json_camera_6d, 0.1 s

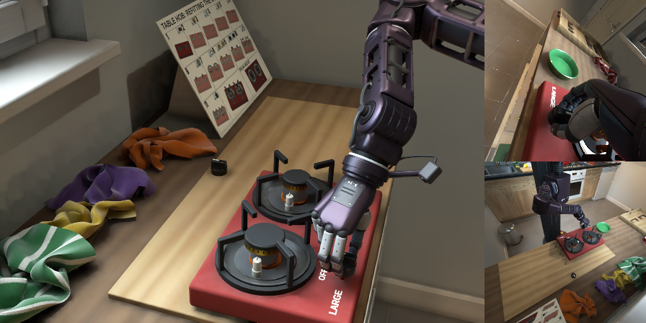R 141 138 767, 0 87 49, -68 35 -64, 26, tips 14 19 104, 19 59 105, 6 57 105, -9 36 47, -19 35 43. Base. Camera 586, 0 -87 -49
{"arm": {"position": [0.141, 0.138, 0.767], "rotation": [0.731, 0.332, -0.596, -0.683, 0.353, -0.640], "gripper": 0.026, "thumb": [0.014, 0.019, 0.104], "index": [0.019, 0.059, 0.105], "middle": [0.006, 0.057, 0.105], "ring": [-0.009, 0.036, 0.047], "little": [-0.019, 0.035, 0.043]}, "base": [0.000, 0.000, 0.000]}

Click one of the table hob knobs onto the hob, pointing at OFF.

{"arm": {"position": [0.141, 0.144, 0.770], "rotation": [0.731, 0.332, -0.597, -0.683, 0.353, -0.639], "gripper": 0.011, "thumb": [0.016, 0.038, 0.098], "index": [0.019, 0.048, 0.102], "middle": [0.005, 0.049, 0.102], "ring": [-0.009, 0.036, 0.047], "little": [-0.018, 0.034, 0.044]}, "base": [0.000, 0.000, 0.000]}
